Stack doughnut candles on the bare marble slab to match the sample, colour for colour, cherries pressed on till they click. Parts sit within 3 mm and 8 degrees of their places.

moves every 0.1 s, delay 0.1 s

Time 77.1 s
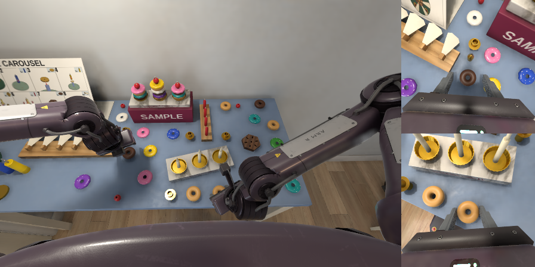C556 R516656293479591536587500549051e590559306 L427644333483591538591500541068e380544277 E498556

hold
hold
R501497500
R500494501
R500490502e499492502
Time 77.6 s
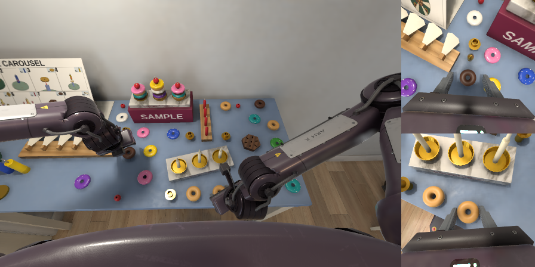C556 R516656294479591536587500549051e590559306 L427644333483591538591500541068e380544277 E498556

R500485504
R500479507500501500500
R500474510500503500500
R502470514501505500500
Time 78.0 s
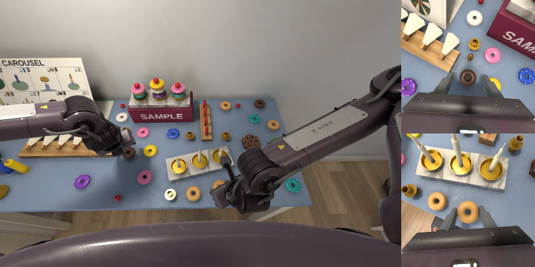C556 R516648297479591536588501548051e590554306 L427644333483591538591500541068e380544277 E498556

R503467519501508500500
R503466522500510500500
R503467526500511500500e500472497
R503474530501511500500
